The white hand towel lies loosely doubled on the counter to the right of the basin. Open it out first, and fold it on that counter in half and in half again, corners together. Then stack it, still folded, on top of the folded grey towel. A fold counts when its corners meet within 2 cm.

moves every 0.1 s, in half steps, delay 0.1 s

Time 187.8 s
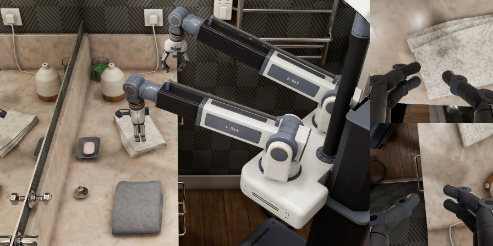C538 R490776688492600504400492498034t500474646i512525647m488525647e517722675 L460804612503600506484495599030t500524645i512477646m488477647e480746599

L497496493491464504500
L497494493493468505500
L497494493493474503500
L499496496496484501500
hold
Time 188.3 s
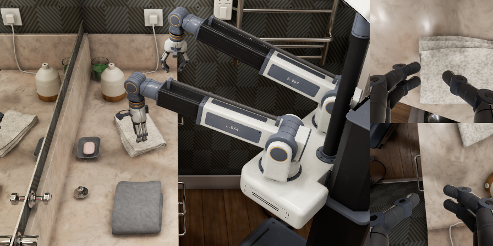C538 R490776688492600504400492498034t500474646i512525647m488525647e517722675 L458804611500600500460500592030t500524645i512477647m488477647e481745600

hold
L509498504498514502500t500505500i500495500m500495500
L517500508496526501500
L520500510496534501500
L522500511495538503500
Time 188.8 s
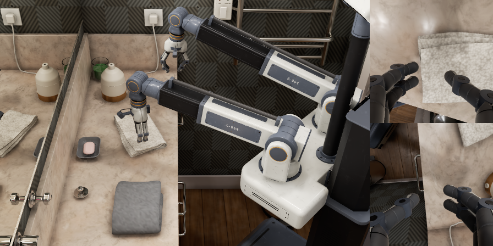C538 R490776688492600504400492498034t500474646i512525647m488525647e517722675 L461805612499600498474502596039t500528645i512473647m488473647e483746603

L522500511493538503500
L522502511493538503500
L522502511493538503500
L523500509493538503500
L522500511494538501500
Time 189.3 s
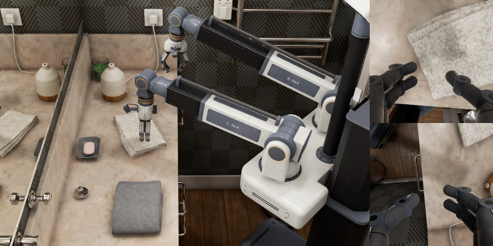C538 R490776688492600504400492498034t500474646i512525647m488525647e517722675 L466805615495600493508508599040t500529645i512472647m488472647e491747607

L520500510496538501500
L522500511495538503500
L522500511493538503500
L522502511493538503500
L522502511493538503500
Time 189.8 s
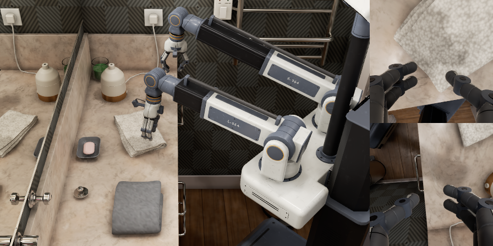C538 R490776688492600504400492498034t500474646i512525647m488525647e517722675 L470806618491599490537513592040t500529645i512472647m488472647e496748609

L523500509493538503500
L522500511494538501500
L522502511496536501500
L523502509495536503500
L523500509493538503500
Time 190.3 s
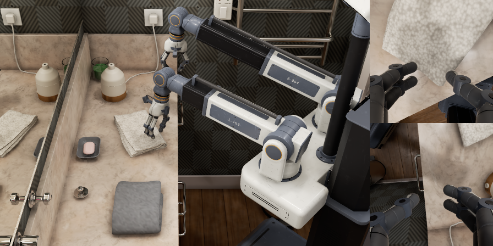C538 R490776688492600504400492498034t500474646i512525647m488525647e517722675 L475807620485598489565518574040t500529645i512472647m488472647e504749612

L520500510493538503500
L520502510494538501500
L523502509496538501500
L521500508495532503500
L517498506495526503500
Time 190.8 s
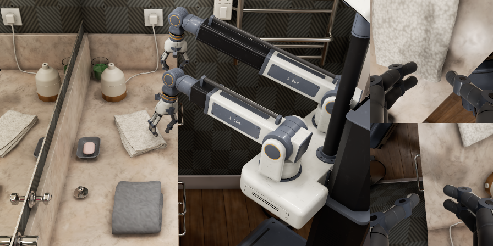C538 R490776688492600504400492498034t500474646i512525647m488525647e517722675 L481808623479597490587524544040t500529645i512472647m488472647e513751613

L509498504498516502500
hold
hold
hold
L498514498
L497530495
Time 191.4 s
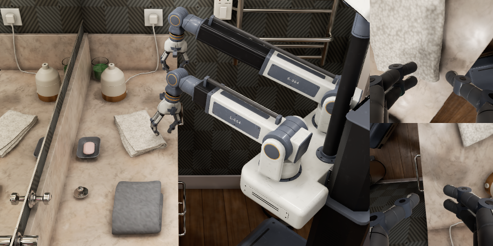C538 R490776688492600504400492498034t500474646i512525647m488525647e517722675 L482809624477597491589525538040t500529645i512472647m488472647e514752613

L497536495
L499532496
L500528498
L502524498
L502512500
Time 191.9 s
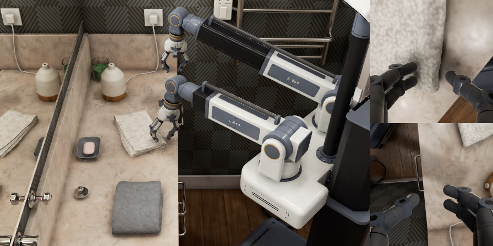C538 R490776688492600504400492498034t500474646i512525647m488525647e517722675 L481818623477597491589524538040t500529645i512472647m488472647e514759613

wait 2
L502498498
Lt500497500i500504500m500504500
L498498498t500496500i500505500m500505500
L496498497500500502500m500505500
L496498497497500505500t500496500i500505500m500505500
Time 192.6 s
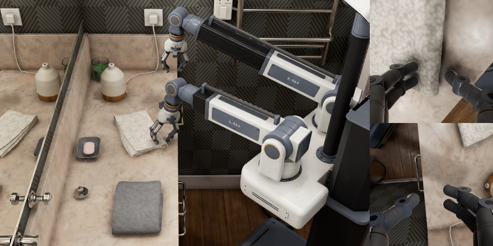C538 R490776688492600504400492498034t500474646i512525647m488525647e517722675 L481819623477597491589525538036t500527645i512474647m488474647e514759612

L496496497496500509500t500496500i500505500m500505500
L496496497495500513500t500496500i500505500m500505500
L496498497493500515500t500496501i500505500m500505500
L498498498492500517500t500496501i500505500m500505500
L498498498492500521500t500496500i500505500m500505500
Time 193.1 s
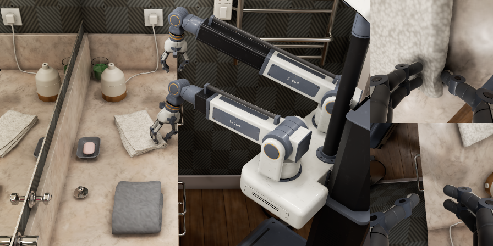C538 R490776688492600504400492498034t500474646i512525647m488525647e517722675 L479819622468594486586535536022t500521645i512482647m488482647e518761614

L498500498491500525500t500494500i500505500m500505500
L498500498488500526500t500494500i500505500m500505500
L498500498486500530500i500505500m500506500
L498500498485500532500t500494500i500506500m500506500
L500500500488500530500t500494499i500506499m500507499
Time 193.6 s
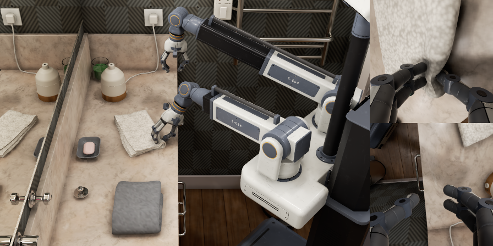C538 R490776688492600504400492498034t500474646i512525647m488525647e517722675 L478819621447582477575557532011t500515646i512486647m488487647e528767617

L500500500491500525500t500493499i500507499m500507499
L502500500495500515500t500498499i500508499m500508499
Li500509499m500508499
Li500504498m500509498
L500498498t500496499i500506498m500505498
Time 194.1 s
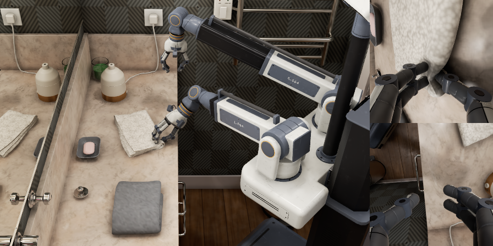C538 R490776688492600504400492498034t500474646i512525647m488525647e517722675 L477819621436572473566570528007t500515647i512489649m488491649e532771619

Lt500484493i500513493m500513493
Lt500473486i500522489m500522488
Lt500466479i500527484m500528483
Li500526485
Lm500527484
L500500498
Lt500469481
hold
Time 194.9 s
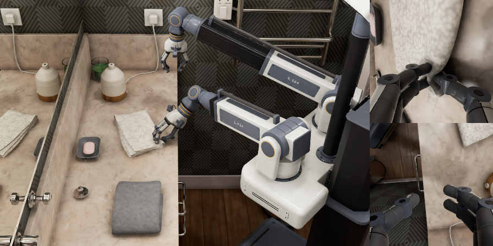C538 R490776688492600504400492498034t500474646i512525647m488525647e517722675 L477819621436572473566570528001t500511645i512493647m488493647e532771619

hold
L498486498505500487500
L493474494509500475500
L489466494515500468500
L489464494515500466500i500525486
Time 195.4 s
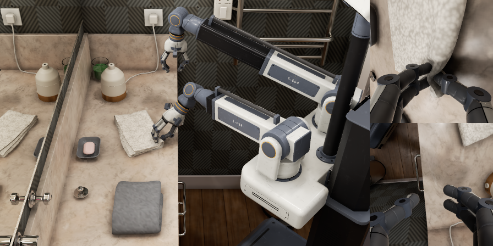C538 R490776688492600504400492498034t500474646i512525647m488525647e517722675 L476816621444580476573560531001t500511645i512493646m488493647e528767617

L487464493516500464500
L488468491516500464500m500526485
L486470491516500464500
L484472490516500464500
L481474492516500464500
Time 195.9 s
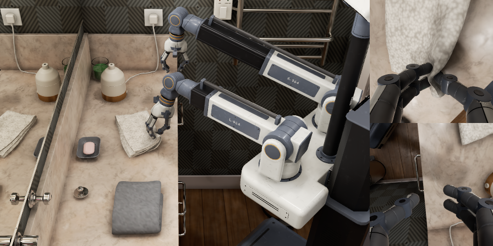C538 R490776688492600504400492498034t500474646i512525647m488525647e517722675 L473808619475596490589527537000t500511645i512494646m488494647e508751611

L482476490516500464500
L484476490516500464500
L484476490516500464500
L484478490516500464500
L484482490516500464500t500468480
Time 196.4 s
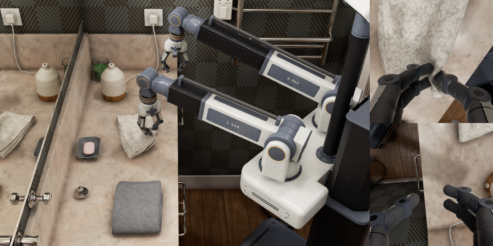C538 R490776688492600504400492498034t500474646i512525647m488525647e517722675 L468803618507600503592492539000t500512646i512495646m488495646e486745604

L485488493516500464500
L487494493516500464500
L489500494516500464500
L489506494516500464500
L489516492512500470500
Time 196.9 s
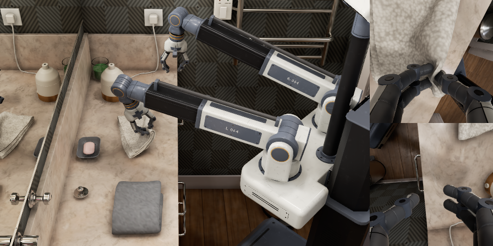C538 R490776688492600504400492498034t500474646i512525647m488525647e517722675 L465802616538591516584459535000t500512646i512495645m488495646e466748597

L491524494509500477500
L496518497505500487500
hold
hold
hold
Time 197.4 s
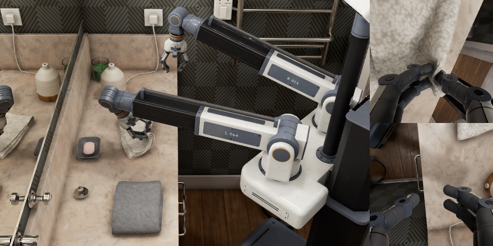C538 R490776688492600504400492498034t500474646i512525647m488525647e517722675 L464806616548586520579449533000t500512646i512496645m488495646e459754595

hold
hold
L502496500
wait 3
L504504499502500498500
L504514499
L504518501
L504516501500500498500
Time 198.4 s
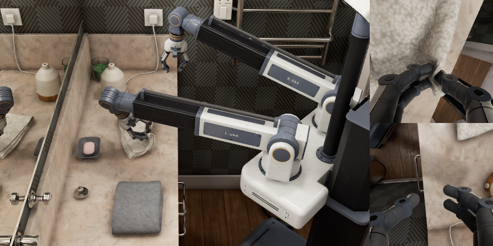C538 R490776688492600504400492498034t500474646i512525647m488525647e517722675 L464808616548585520579448533000t500512646i512496645m488495646e459756595

hold
hold
hold
Lt500502497i500487501m500488500
Lt500522502
Lt500530504i500486502m500488501
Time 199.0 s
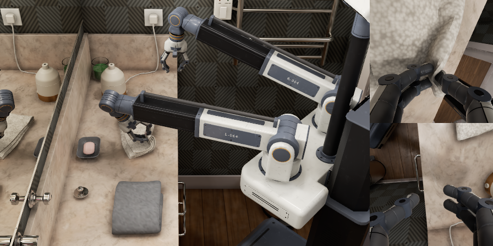C538 R490776688492600504400492498034t500474646i512525647m488525647e517722675 L465810616549585520578447533005t500513645i512492645m488492646e459758595

Lt500529503m500491501
Lt500530499
Lt500525496i500498500
Lt500518497
hold
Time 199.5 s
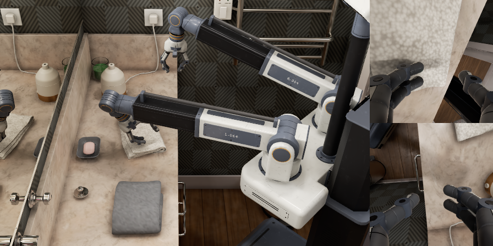C538 R490776688492600504400492498034t500474646i512525647m488525647e517722675 L465810616549585520578447533059t500557647i512481647m488481647e459758595

hold
hold
L504482501495498513500t500490500i500496500m500497500
L506468499489494524500t500479500
L507464497484486527500t500480500i500497500m500497500
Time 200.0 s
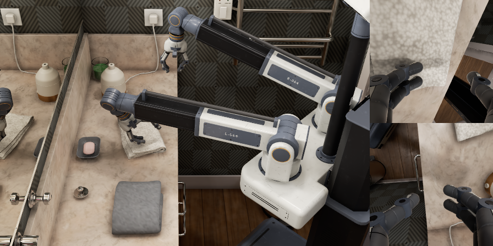C538 R490776688492600504400492498034t500474646i512525647m488525647e517722675 L465807616541589518582455536058t500554646i512478647m488479647e463753596

L505472497483478523500t500484500
L501482494484470517500t500489500
L500490490487464512500t500488500
L498494489491462506500t500488500
L498496489491462504500t500494500
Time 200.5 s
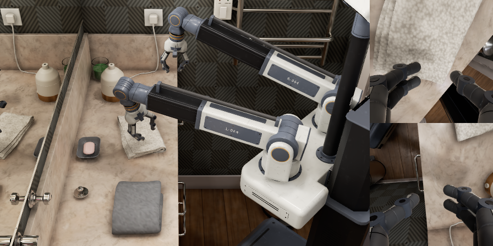C538 R490776688492600504400492498034t500474646i512525647m488525647e517722675 L464804614524596515573472562038t500532646i512477647m488477647e473747596

L498498491491462504500t500493498i500506498m500506498
L498498489491462504500t500496500i500500499m500500499
L498498489491462504500t500493498i500504499m500504499
L498496489491462506500t500486496i500508498m500508498
L498496491491462506500t500498500i500500501m500500501
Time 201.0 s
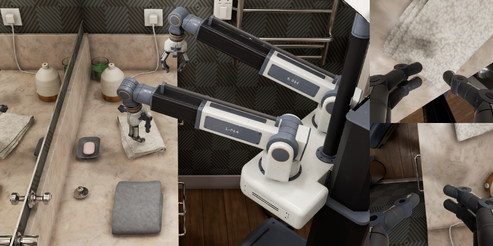C538 R490776688492600504400492498034t500474646i512525647m488525647e517722675 L463804612516598514549480585023t500522644i512481645m488481645e476746594

L498496491491462504500t500503501i500496501m500496501
L496498491491462504500
L498498491491462504500
L498498489491462504500t500501501
L498496489491462504500
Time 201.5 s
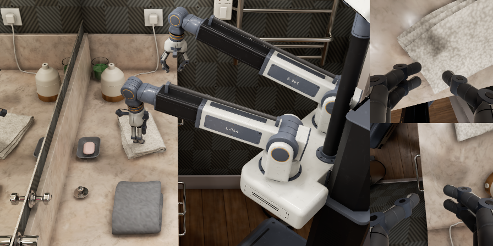C538 R490776688492600504400492498034t500474646i512525647m488525647e517722675 L461804609508599510517489598030t500524645i512478646m488478646e480746594

L498496491491462506500
L498498491491462506500
L498498491491462504500
L498498491491462504500
L498498491491466504500
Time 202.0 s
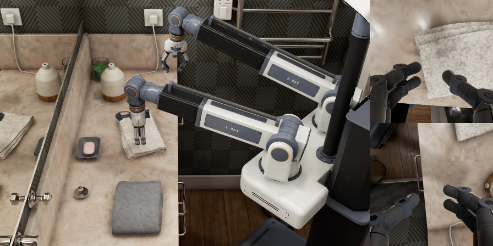C538 R490776688492600504400492498034t500474646i512525647m488525647e517722675 L460804607502600503483497599030t500524646i512478646m488478646e482745595

L499498494493474503500
L499496496496484501500
hold
hold
hold
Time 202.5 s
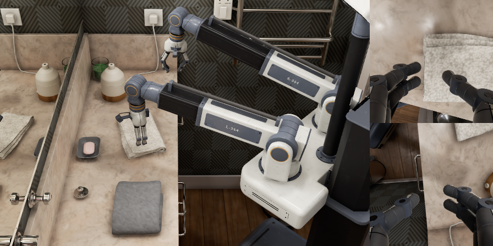C538 R490776688492600504400492498034t500474646i512525647m488525647e517722675 L459804606500600500471500596030t500524646i512478646m488478646e482745596

L499498496509496494500
L496498491521492486500
L492498488526488481500
L492496488529488480500
L492496488529486480500
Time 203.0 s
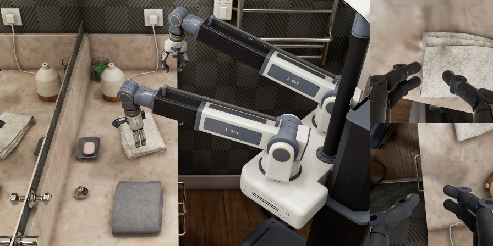C538 R490776688492600504400492498034t500474646i512525647m488525647e517722675 L458804605512598517463489592030t500524646i512478646m488478646e475746587

L494498489529486480500
L494498489529486480500
L492498488531488480500
L492498488531488480500
L492498488529486480500
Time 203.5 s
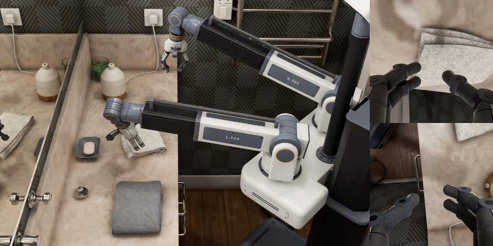C538 R490776688492600504400492498034t500474646i512525647m488525647e517722675 L456804603526586543449474582030t500524646i512478646m488478646e465752572

L494498489529486480500
L494498489529486480500
L494500489529486480500
L494500489529486480500
L494500489530488482500
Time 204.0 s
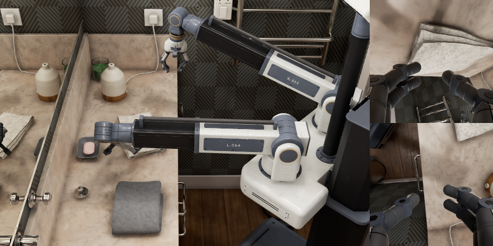C538 R490776688492600504400492498034t500474646i512525647m488525647e517722675 L454804601533567567434466567030t500524646i512478646m488478646e458762558

L494498491528488481500
L495498493524488483500
L497500493519490486500
L501498496512494492500
L502498498505498497500
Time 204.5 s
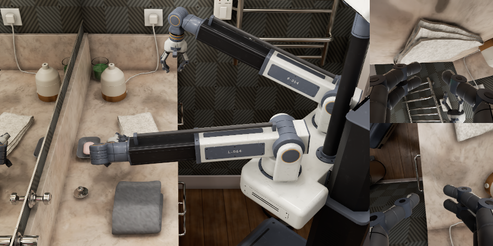C538 R490776688492600504400492498034t500474646i512525647m488525647e517722675 L452804599534548581424464554030t500524646i512478646m488478646e456771550

hold
hold
L500506492495500503500
L497516487491500504500
L495518485489500506500
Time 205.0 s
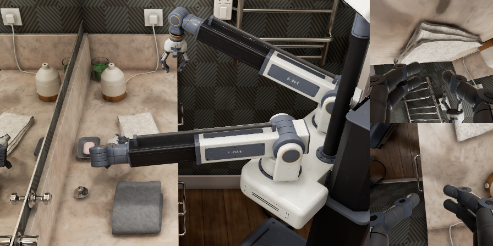C538 R490776688492600504400492498034t500474646i512525647m488525647e517722675 L452806598534550580424465554030t500524646i512478646m488478646e456772549

L496514489489500504500
L497506493493500503500
hold
L502498498
hold
L504496501500500502500t500499500
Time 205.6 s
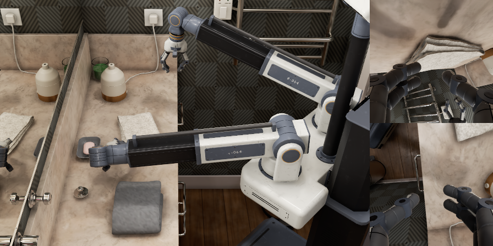C538 R490776688492600504400492498034t500474646i512525647m488525647e517722675 L451808596533555577425466556030t500524646i512478646m488478646e456772549

L506492501496502511500
L509486504489504522500
L511484504484504529500
L511482504483504531500
L511484504483504531500
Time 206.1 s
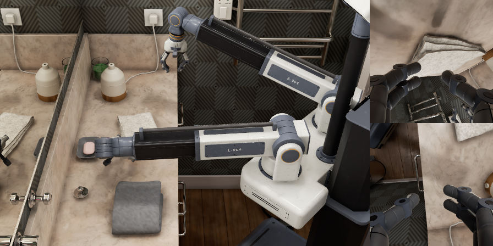C538 R490776688492600504400492498034t500474646i512525647m488525647e517722675 L452806597523567571433458562029t500523646i512478646m488478646e463764553

L511486506483504531500
L511488506481506531500
L511490508480508528500
L510498510476510526500
L510502512475510523500
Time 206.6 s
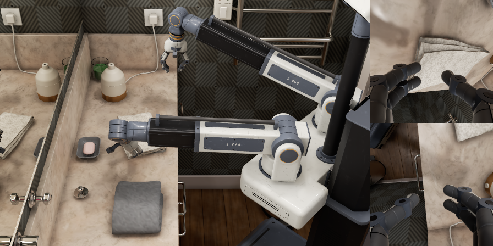C538 R490776688492600504400492498034t500474646i512525647m488525647e517722675 L454805598509580559447454571029t500523646i512478646m488478646e472756559

L510506512473510523500
L507508514471512520500
L507510514472512519500
L507510516472512519500
L508510512476510517500
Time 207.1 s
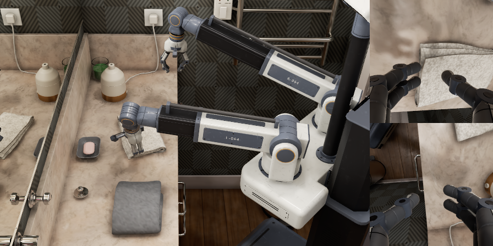C538 R490776688492600504400492498034t500474646i512525647m488525647e517722675 L455808601497594535465466587029t500523646i512478646m488478646e482752575

L506508509481508514500
L505504505488504508500
hold
hold
hold
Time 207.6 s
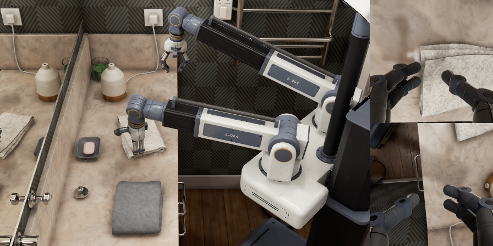C538 R490776688492600504400492498034t500474646i512525647m488525647e517722675 L456810602491596526470473592029t500523646i512478646m488478646e485752580

L504512501
L506526501498500500500
L508532502
L506530501498500500500
L504526499
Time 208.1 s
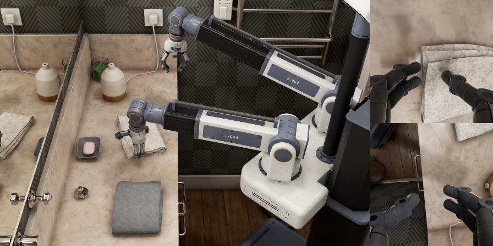C538 R490776688492600504400492498034t500474646i512525647m488525647e517722675 L457816603492597525470474592029t500523646i512478646m488478646e486757581

L502520498
L502512498
hold
L502498500
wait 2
L502496502502500500500t500495500i500504500m500503500
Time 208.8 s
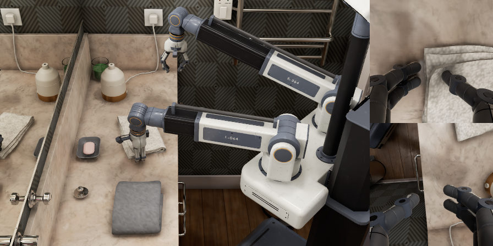C538 R490776688492600504400492498034t500474646i512525647m488525647e517722675 L457819603492597525470474592029t500523646i512478646m488478646e486760581

L501496504506500501500m500504500
L499498504505500503500t500495500i500504500m500504500
L499498504505500503500t500494500i500504500m500504500
L501496504506500501500i500504500m500504500
L501496504506500501500t500494500i500504500m500504500
